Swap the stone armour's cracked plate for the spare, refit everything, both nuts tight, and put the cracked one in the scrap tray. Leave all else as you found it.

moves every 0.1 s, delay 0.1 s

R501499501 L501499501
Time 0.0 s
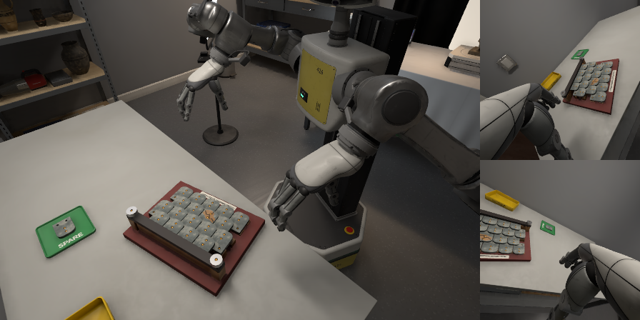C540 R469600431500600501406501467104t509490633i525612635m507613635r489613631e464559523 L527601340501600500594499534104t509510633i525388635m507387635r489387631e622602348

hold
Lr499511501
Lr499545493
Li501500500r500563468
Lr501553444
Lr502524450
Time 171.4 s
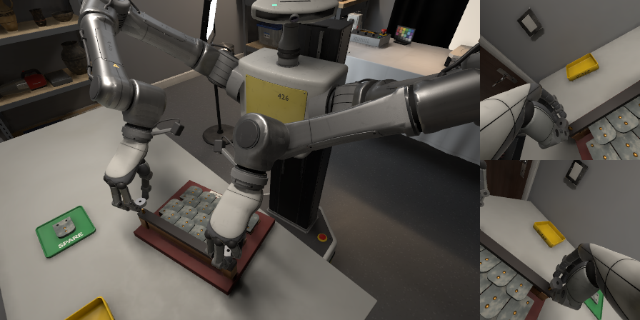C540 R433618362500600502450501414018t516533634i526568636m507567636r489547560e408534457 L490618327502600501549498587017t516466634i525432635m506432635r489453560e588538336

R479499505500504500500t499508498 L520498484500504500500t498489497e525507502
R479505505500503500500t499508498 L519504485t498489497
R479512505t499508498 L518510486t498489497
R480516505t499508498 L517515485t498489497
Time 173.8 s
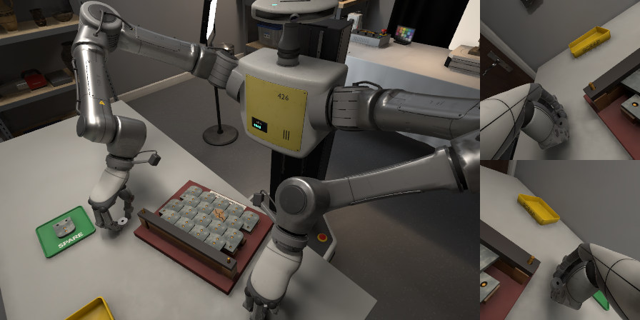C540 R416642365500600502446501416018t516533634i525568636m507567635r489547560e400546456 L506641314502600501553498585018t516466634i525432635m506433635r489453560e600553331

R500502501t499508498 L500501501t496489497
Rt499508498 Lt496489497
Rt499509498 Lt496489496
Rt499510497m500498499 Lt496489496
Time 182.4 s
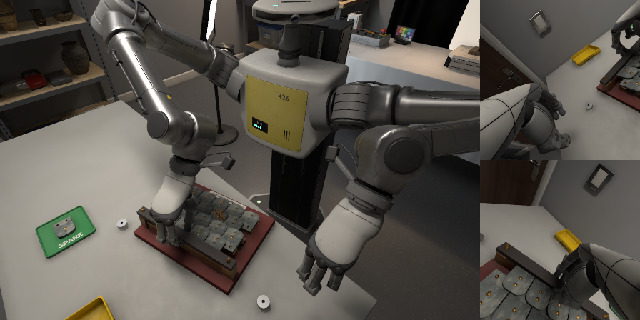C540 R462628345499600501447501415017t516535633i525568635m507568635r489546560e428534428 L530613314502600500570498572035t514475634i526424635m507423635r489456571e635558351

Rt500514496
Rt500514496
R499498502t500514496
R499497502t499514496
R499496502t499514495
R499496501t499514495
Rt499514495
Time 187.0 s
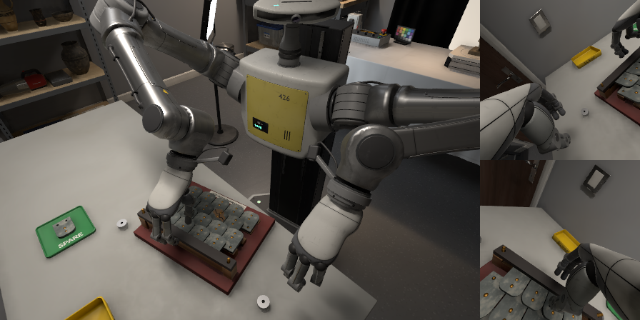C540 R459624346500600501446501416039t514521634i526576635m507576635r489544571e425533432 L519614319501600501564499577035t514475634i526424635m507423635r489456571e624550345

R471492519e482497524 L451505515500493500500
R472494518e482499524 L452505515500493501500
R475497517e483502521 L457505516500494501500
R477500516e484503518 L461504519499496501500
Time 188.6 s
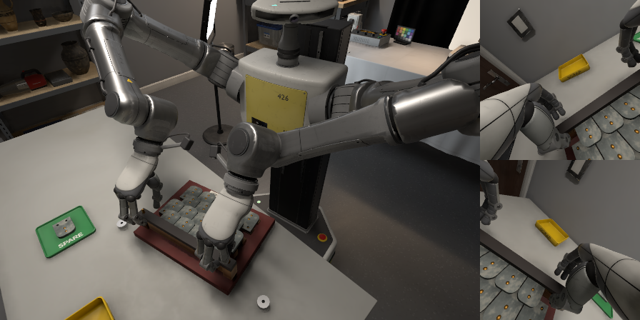C540 R439626359500600501446501416035t514525634i526576635m507576635r489544571e413534448 L484625332500600501552499585035t514475634i526424635m507423635r489456571e578538334

R502507500t500501500i500501500m499500500r500499500 L499510500t500499500i500499500m500501500r500501500
R501505501t500504499i500498500m500498500r500500499 L499508500500501500500t500496500i500502500m500502500r500500499
R500503501t500498500i500500501m500500501r500500501 L500504501t500502500i500501500r500500501
R500502501t500502500i500499500m500499500 L500502501m500501500
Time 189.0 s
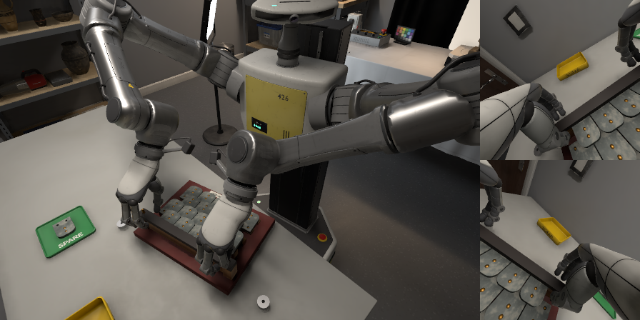C540 R440628358500600502447502415029t515529633i526575635m507574635r489544571e413535446 L484628332501600501553499585029t515471634i526425635m507426635r489457571e577540332

Rt500498501i500499500 L500502501
R500501501 L500501501
Rm500501500
Rt500499500
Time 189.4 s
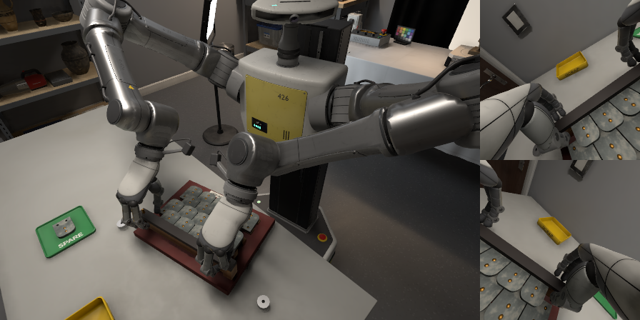C540 R440629358500600502447502415031t515527634i526574635m507574635r489544572e413535446 L484629332500600501553499585030t515473634i526426635m507426635r489456572e576541332

hold
Rt501504500i500497500m500497500 Lt500498500i500503500m500503500
Rt501505500i500495500m500496500 Lt500497500i500504500m500505500
Rt501505500i500495500m500496500 Li500504500
Rt501504500i500495500m500496500 Lt500497500i500504500m500505500
Rt501504500i500496500m500496500 Lt500497500i500504500m500504500
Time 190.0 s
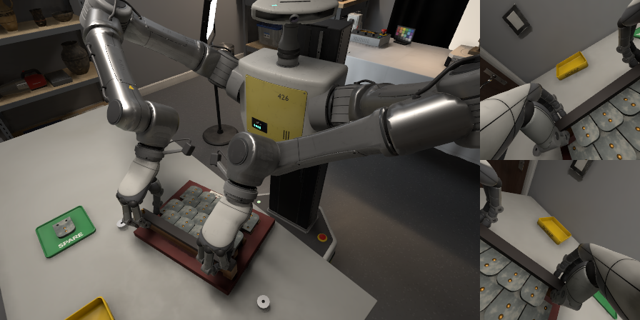C540 R440629358500600502447502415022t516532634i526569635m506570635r489544572e413535446 L484629332500600501553499585023t515470634i526430635m507430635r489456572e576541332

Rt500500499i500499500m500501500 Li500504500
Rt500506498i499497499m500499499r500500499 Lt500497501i500499500m500499500
Rt501513496i499494498m500496498r500500497 Lt500498499i500502499m500502499
Rt501517495i499492497m500493497 Lt500492498i499505499m499506498r500500497
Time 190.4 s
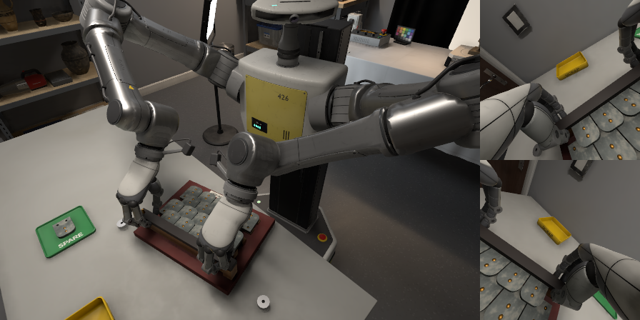C540 R440629358500600502447502415018t516534634i526568636m507569635r489544570e413535446 L484629332500600501553499585020t516468634i526431635m507431636r489456572e576541332

Rt501516495i499492497r500500497 Lt501486496i499509498m499509497
Rt501515496i499491498m500493498r500500497 Lt501485495i498509497m499509496r500500497
Rt501515496r500500497 Lt501484495i499509497m500510496r500500497
Rt501515496r500500497 Lt501485495r500500497
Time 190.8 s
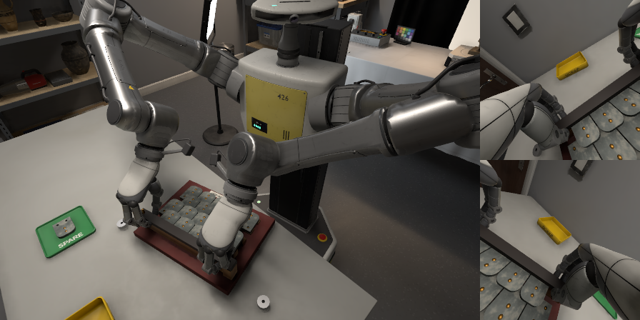C540 R440629358500600502447502415017t516535634i526568636m507568635r489544566e413535446 L483629332500600501553499585017t516466634i525433635m507433635r489456568e576541332

Rt501515495i498491497r500501497 Lt501485496r500500497
Rt501515495r500501497 Lt501485496m499509497r500499497
R501498502t501515495r500501497 L500498502t501485496r500499497
R501496502t501515495i499492497r500501497 L500497502500499500500t501485496r500499497
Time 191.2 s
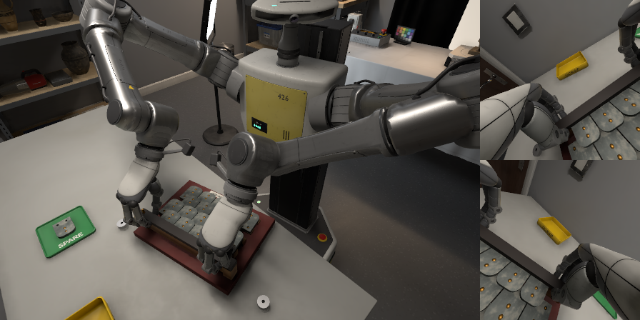C540 R440629358500600502447502415017t516534634i525567635m507568635r489545563e413535446 L483629332500600501553499585017t516467634i526433635m507433635r489456564e576541332

R500494501t501515495 L500495501t501485495r500499497
R500494501t501515495r500501499 L500493501t501485495
R501494502t501515495r500501499 L500493502t501485495r500499498
R501494502t501515495 L500494502t501484495r500499499
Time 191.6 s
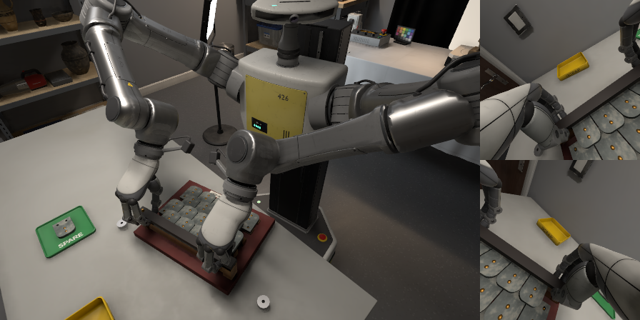C540 R440627358500600502447502415017t516534634i526568635m507568635r489546560e413535447 L483627332500600501552499585017t516467634i526433635m507433636r489454561e577540333

R500495501t501515495 L500494501t501485495
R500495501t501515495 L501493501t501485495
R500493501t501515495 L501492501t501484495
R500491501t501515495 L500492501t501484495
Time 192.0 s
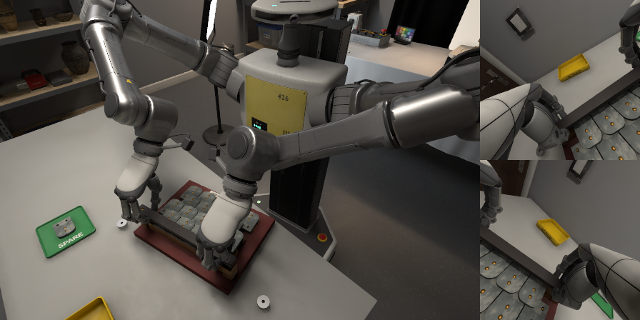C540 R440625358500600502447502415017t516535634i526568635m507568635r489546560e413534448 L484625332500600501552499585017t516467634i526433635m507433636r489454560e578539333

R500490502t501515495 L500491501t500485495
R500490502t501515495 L500490501t500485495
R500490501t501515495 L500490501t500484495
R500490500t501515495 L500490501t500484496
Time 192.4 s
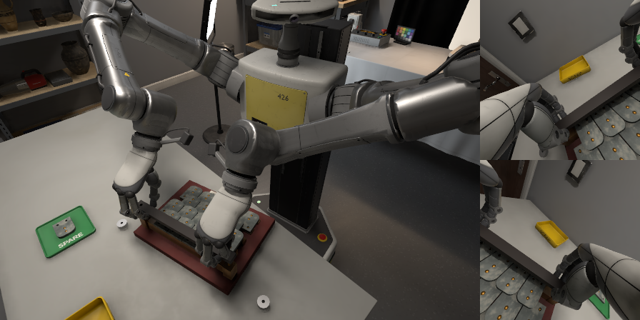C540 R440621359500600502447502415017t516535634i526568635m507568635r489546560e413533449 L483621332500600501552499585017t516467634i526434635m507434635r489454560e579537334

R500492501t501515496 L500492501t500484496e499494503
R500496501t501515496 Lt500484495
Rt501515496 Lt500484495
Rt501515495 Lt500484495
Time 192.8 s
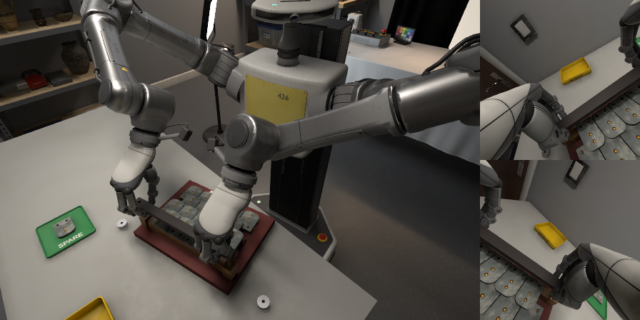C540 R440619358500600502447502415017t516534634i526568635m507568635r489546560e413532450 L483619332500600501552499585017t516467634i526434635m507434635r489454560e579536335

Rt501515495 L500499501t500484495
R497500495t501515495 L496499495t500484495
R491500485500500501500t501515496m499493497 L490499485t500484495
R485501476t501515496e502510484 L485501477t500484495
